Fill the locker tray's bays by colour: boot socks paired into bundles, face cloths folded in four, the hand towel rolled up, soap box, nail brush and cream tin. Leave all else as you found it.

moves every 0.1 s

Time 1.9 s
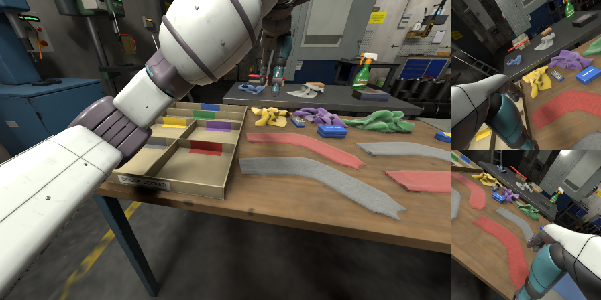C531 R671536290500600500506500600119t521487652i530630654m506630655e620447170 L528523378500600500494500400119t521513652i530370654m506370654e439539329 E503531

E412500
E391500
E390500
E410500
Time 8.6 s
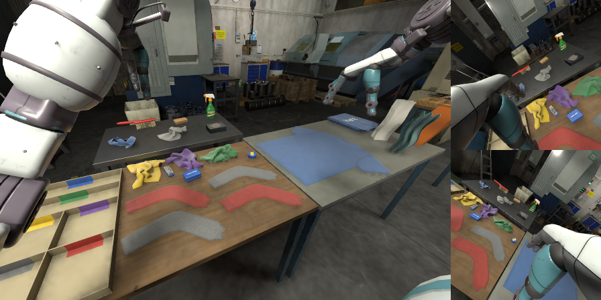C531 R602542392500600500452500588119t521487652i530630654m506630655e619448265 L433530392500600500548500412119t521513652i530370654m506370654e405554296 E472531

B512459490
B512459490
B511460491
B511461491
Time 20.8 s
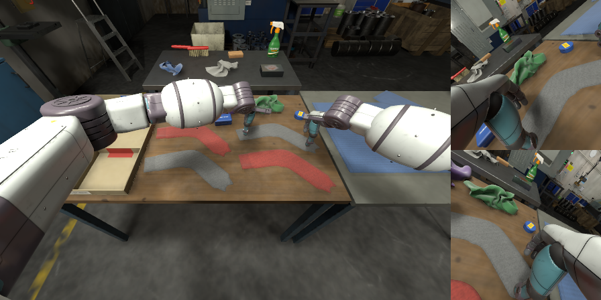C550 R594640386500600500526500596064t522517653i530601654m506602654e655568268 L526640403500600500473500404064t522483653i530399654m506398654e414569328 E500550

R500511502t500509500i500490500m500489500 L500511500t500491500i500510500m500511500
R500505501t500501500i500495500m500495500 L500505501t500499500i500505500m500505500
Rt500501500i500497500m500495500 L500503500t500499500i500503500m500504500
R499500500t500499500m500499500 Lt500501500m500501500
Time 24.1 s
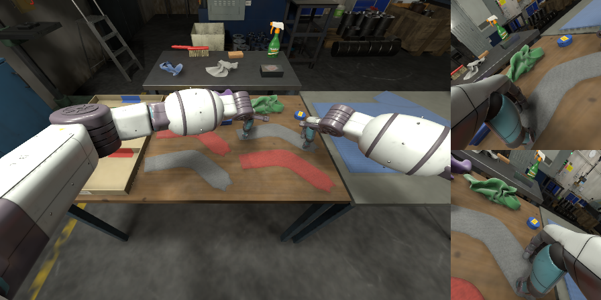C550 R594647387501600501527499596043t522526653i530590655m506590654e654571269 L526647403501600500473500404045t521475653i530410655m506410655e415574327 E500550

R500505500 Lt500499500i501499500
R500504500i501501500 L500504500
Rm500500501 Lt500496500i500502500m500501500
Lt501492499i500505499m500502500
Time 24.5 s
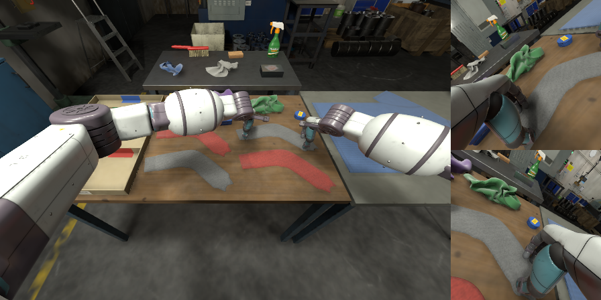C550 R594647387500600500527500596044t521526653i530591654m506590654e654571269 L526647403501600500473500404044t521474653i530410654m506410654e415574327 E500550

Ri500500501 Lt501491499i500506499m500503500
Lt501494499i500504500
Lt500498500i500501500m500502500
Lt500502500
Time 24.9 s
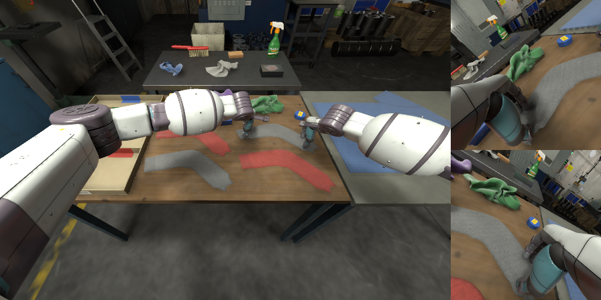C550 R594647387501600500527500596043t521526653i530590655m506590655e654571269 L526647403501600500473500404032t522466652i530415654m506413654e415574327 E500550

Rm499501500 Lt499503501
Rt500499501 Li500499501
Rt500499500m500499500 Lt500503501
Rt500505499i500496499m500498499 Lt500504501i500498501m500499501
Rt501510498i500493499m501496499 Lt500504501
Rt501513498i500491499m500495499 L500505500i500497500m500499500
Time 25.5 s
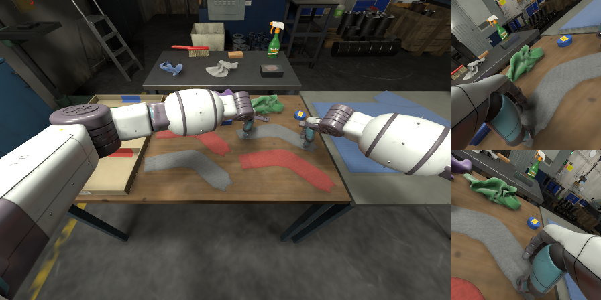C550 R594647387500600500526500596034t522532652i530585654m506587654e654571269 L526647403501600500473500404035t522469653i530414654m506413654e415574327 E500550

Rt501516497i500489498m500494499 Lt500501500i500499500
Rt501517496i499488497m500493498 Lt500497500i500502500m500501500
R500504500t501510498i500492498m500495499 L499504500t501493499i500505500m500503500
Rt500500501i500499501m500497501 Lt501489498i500507499m500504499
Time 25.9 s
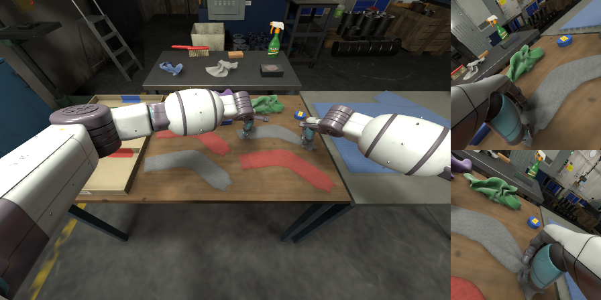C550 R593648387500600500526500596008t523548649i530574651m506580652e654571269 L526647403501600500473500404029t522465652i530417654m506415654e415574327 E500550

R500503501t499494503i500502502 Lt501492498
R500504500t499493502i500503502 L500504500t500498500i500502500m500502500
Rt499495502m500499501 Lt499503501i500499501m500500501
Rt500496501 L500504500
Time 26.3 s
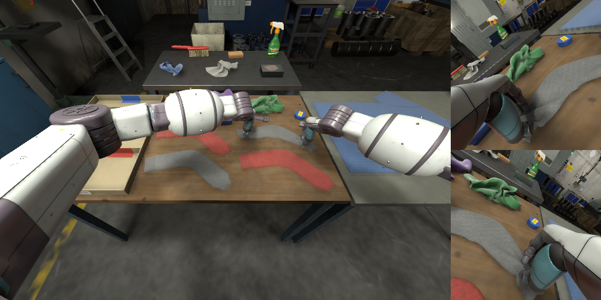C550 R594648387501600500526499596014t522542651i530575653m506578654e654571269 L526647403501600500473500404023t522461652i530420654m506417654e415574327 E500550

Rt500496501 Lt499503501
Rt500496501 L500505501m500501500
R501504500i500503501
Rt500495501i500505501m500502500 Lt500503501
Rt500493501i500507501m500504500 Lt500504501i500497501m500499501
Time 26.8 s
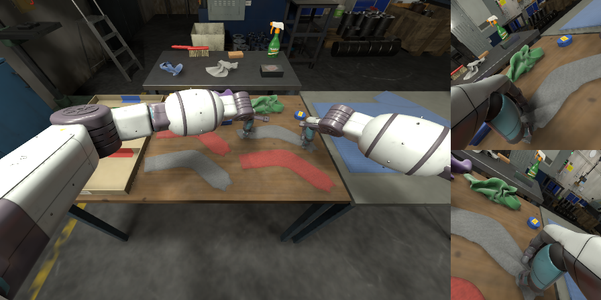C550 R594647387500600500526500596016t522540652i530576653m506578654e654571269 L526647403501600500473500404023t522463652i530420654m506418654e416574327 E500550

Rt500493501i500507501m500505501 Lt500505501
Rt500493501i500507501m500504501 Lt500505501i500496501
Rt500494501i500506501 L499505500t500505501
Rt500498501i500503501m500501500 Lt500501500i500499500
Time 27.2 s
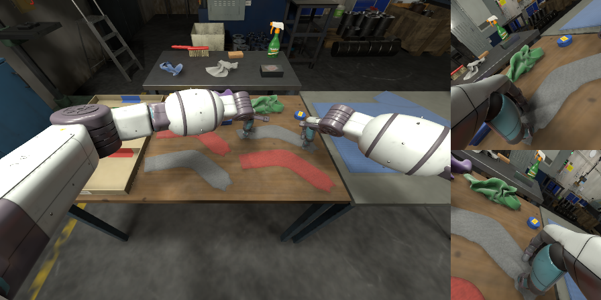C550 R594647387500600500526500596028t521534653i530582654m506583654e654571269 L526647403501600500473500404027t521465653i530418654m506417654e416574327 E500550

Rt500504500i500499500m500499500 Lt500496500i500503500m500501500
Rt501511498i500494499m500496499 L500504500t501492498i500506499m500503499
Rt502517496i500491498m500495499 Lt501488497i500508498m500504498
R500504500t502521494i500487497m500493498 L500505501t501484496i500510497m500506498
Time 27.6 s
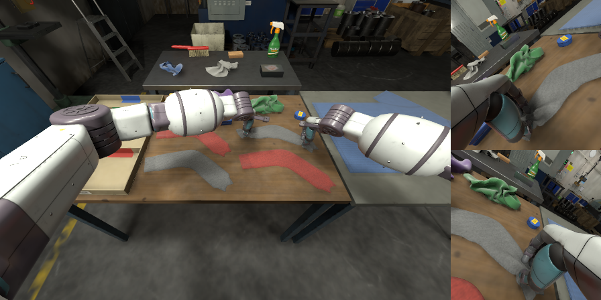C550 R594648387500600500526500596009t522547650i530575653m506578653e654571269 L526648403501600500473500404013t522456651i530425653m506421653e415574327 E500550

Rt502516494i500489497m500494498 Lt501485496i500510497m500506499
R500503500t501508497i500493498m500495499
R500503500t500501500i500497499m500498500 Lt500496499i500504499
R500504500t500498502i500499500m500500501 L500504499t500499500i500502500
